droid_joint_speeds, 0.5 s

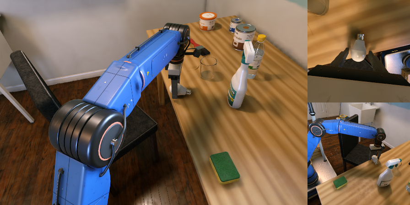R joints -53 29 69 0 82 76, 760 576 28, 0 0 -100, -39 -92 0, 79. Camera 581 -77 648, 7 69 -72, 98 -19 -9

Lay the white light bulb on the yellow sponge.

[0.00, 0.01, 0.03, 0.00, -0.03, -0.01, 0.41]
